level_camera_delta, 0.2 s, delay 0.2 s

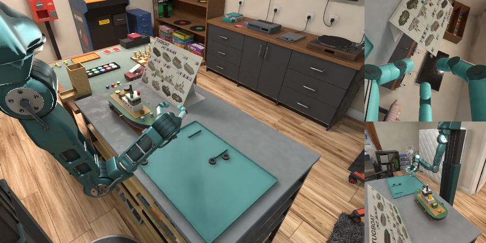R -41 542 747, 10 13 99, 16 -98 11, 40, tips 0 -28 152, 24 14 153, -24 14 152. Base. Camera 1586, 0 63 78, 100 0 0

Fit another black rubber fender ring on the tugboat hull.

R591500448499570565501t500500500i501500500m500500500 B500500500
